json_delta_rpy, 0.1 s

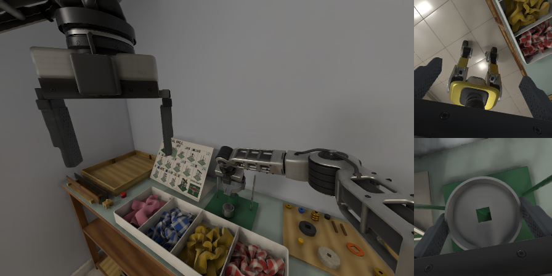R 623 -303 996, 35 -36 -87, -72 -70 0, 95. L 340 32 1315, 0 0 -100, 0 -100 0, 110. Base. Camera 129 -28 1393, 91 -28 -30, -29 -96 0

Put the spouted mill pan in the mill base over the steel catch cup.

{"right": {"position": {"x": 4.1, "y": -6.4, "z": -7.8}, "rotation": {"roll": -0.6, "pitch": -1.9, "yaw": 0.1}, "grip": 0.77}}
